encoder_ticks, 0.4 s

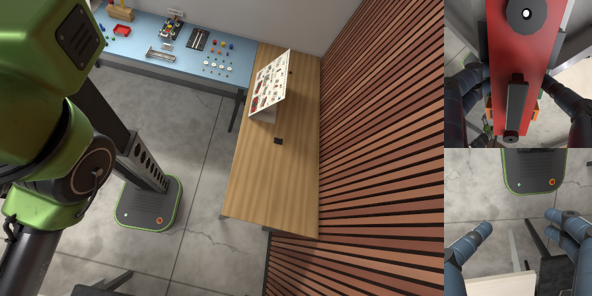R joints 7 -55 132 -32 -76 -92, 118 -259 166, -4 16 -99, -3 99 16, 62, tips 0 -40 145, 12 39 146, -12 39 146. L joints -12 59 85 23 -108 159, 695 53 627, 0 0 -100, 68 -74 0, 45, tips 0 32 145, 12 -29 146, -12 -32 147. Torso joints 838. Base. Camera 154 463 1069, -41 4 -91, -15 98 11
2125,1424,3546,1689,1188,1006,62,0,-40,145,12,39,146,-12,39,146,1917,2720,3011,2313,818,3853,45,0,32,145,12,-29,146,-12,-32,147,838,0,0,2048

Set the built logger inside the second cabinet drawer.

2130,1421,3546,1689,1195,1004,62,0,-41,145,12,38,147,-12,39,146,1916,2725,3016,2313,810,3857,30,0,7,137,12,-12,141,-12,-10,141,838,10,-2,2042
